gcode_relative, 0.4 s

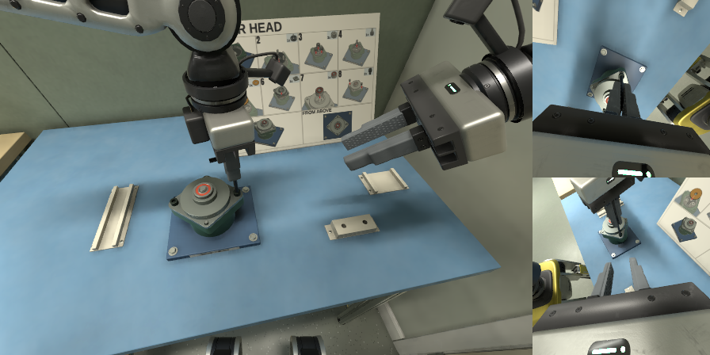R 329 -117 206, 12 76 -64, 99 -16 0, 30. L 355 52 141, 0 0 -100, -93 -36 0, 5. Base. Camera 118 -1 391, 66 0 -75, -1 -100 0

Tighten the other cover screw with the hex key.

T2 G91 G1 X0.8 Y-0.8 Z-0.1 A0.0 B-0.3 C-44.7 S0.0
